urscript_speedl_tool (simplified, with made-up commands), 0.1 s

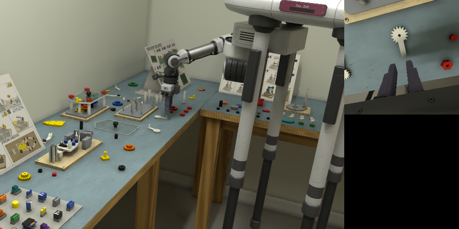R 34 598 1761, 0 100 -2, 34 1 94, 19. Base. Camera 661, 3 34 94, 100 -9 0

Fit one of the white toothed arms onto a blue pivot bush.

speedl(in_tool([0.000, 0.004, 0.011, 0.00, 0.00, 0.00]), a=5)
rq_move(212)
set_base([0.000, 0.000, 0.00])
